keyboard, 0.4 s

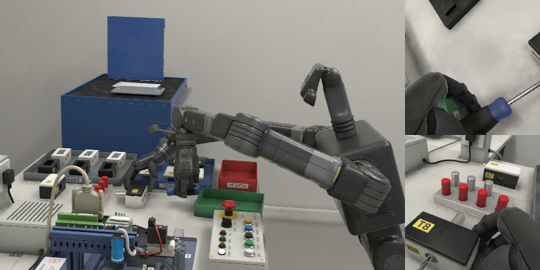R -175 590 1518, -5 85 -53, -100 -7 -3, 44, tips 15 19 124, 21 78 126, 4 77 125, -12 70 122, -28 86 110. L -35 559 1460, 10 93 35, 4 -35 93, 25, tips 15 -26 124, 23 -66 125, 8 -66 125, -10 -43 56, -22 -42 51. Camera 614, 1 25 97, 100 -4 0

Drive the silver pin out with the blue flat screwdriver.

R> x14 L> a10 f5 w1 j1 x15
